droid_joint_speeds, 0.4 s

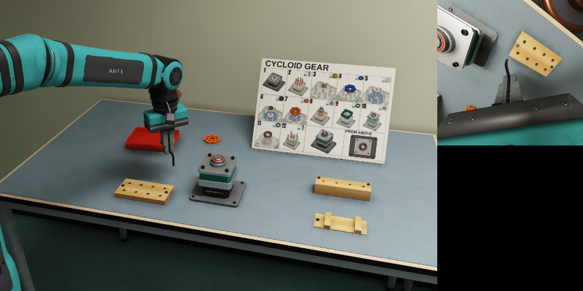R joints 26 -2 112 0 70 -63, 560 -248 121, 0 0 -100, -60 80 0, 4. Camera -499 -557 749, 86 14 -49, 15 -99 -1

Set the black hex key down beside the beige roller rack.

[-0.02, -0.02, 0.09, 0.00, -0.06, 0.70, 1.00]
